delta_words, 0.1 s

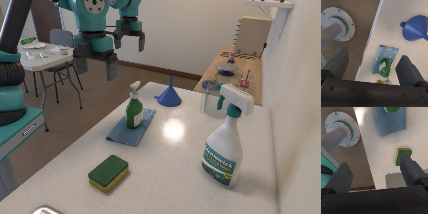R -177 230 578, 0 100 0, 93 0 -37, 94. L -119 229 881, 0 100 0, 97 0 -25, 94. Camera 1373, 3 51 86, 100 -5 0

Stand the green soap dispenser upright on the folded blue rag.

done
